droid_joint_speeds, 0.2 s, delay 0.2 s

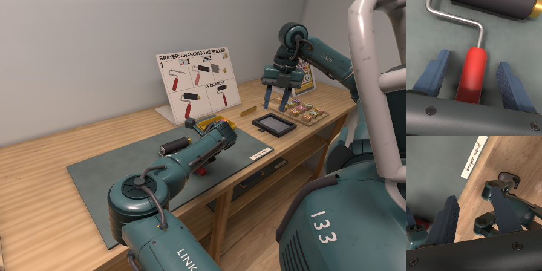R joints 152 81 -120 114 -69 115 101, 322 -393 1007, 0 0 -100, -91 -41 0, 40. L joints 88 -13 -96 76 52 -75 80, 497 -191 827, 59 -17 -79, -27 -96 0, 58. Torso joints 255. Base. Camera 160 284 1301, 44 -72 -54, -82 -56 7

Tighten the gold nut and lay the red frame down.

[0.00, 0.00, 0.00, 0.00, 0.00, 0.00, 0.00, 0.64, 0.06, 0.03, 0.05, 0.14, 0.03, -0.11, 0.05, 0.45, 0.000, 0.000, 0.000, 0.00]
